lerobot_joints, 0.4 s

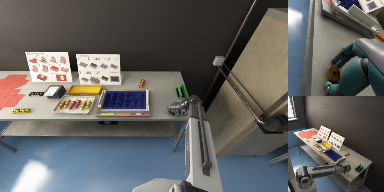R joints 16 76 103 38 -72 -88, 634 -49 14, 0 0 -100, 48 88 0, 41, tips 15 20 122, 23 76 123, 7 76 123, -9 31 78, -19 32 71. Torso joints 701. Base. Head 1 46. Camera 34 173 832, 70 2 -72, 3 -100 0
{"j1.pos": 15.8, "j2.pos": 76.4, "j3.pos": 102.6, "j4.pos": 38.3, "j5.pos": -71.6, "j6.pos": -88.1, "grip.pos": 44, "thumb_x.pos": 15.0, "thumb_y.pos": 19.5, "thumb_z.pos": 121.5, "index_x.pos": 23.4, "index_y.pos": 76.0, "index_z.pos": 123.1, "middle_x.pos": 6.5, "middle_y.pos": 75.7, "middle_z.pos": 122.7, "ring_x.pos": -8.6, "ring_y.pos": 31.4, "ring_z.pos": 78.1, "little_x.pos": -18.6, "little_y.pos": 31.9, "little_z.pos": 70.6, "t1.pos": 700.8, "forward.pos": 0.0, "left.pos": 0.0, "turn_left.pos": 0.0, "pan.pos": 1.4, "tilt.pos": 45.8}

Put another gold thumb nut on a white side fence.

{"j1.pos": 15.9, "j2.pos": 76.4, "j3.pos": 102.6, "j4.pos": 38.4, "j5.pos": -71.6, "j6.pos": -88.3, "grip.pos": 24, "thumb_x.pos": 15.0, "thumb_y.pos": 30.1, "thumb_z.pos": 121.6, "index_x.pos": 23.4, "index_y.pos": 67.3, "index_z.pos": 123.1, "middle_x.pos": 6.5, "middle_y.pos": 67.9, "middle_z.pos": 122.7, "ring_x.pos": -8.7, "ring_y.pos": 31.4, "ring_z.pos": 76.9, "little_x.pos": -18.1, "little_y.pos": 31.7, "little_z.pos": 70.2, "t1.pos": 700.7, "forward.pos": -0.1, "left.pos": -0.1, "turn_left.pos": 0.0, "pan.pos": 1.5, "tilt.pos": 45.8}
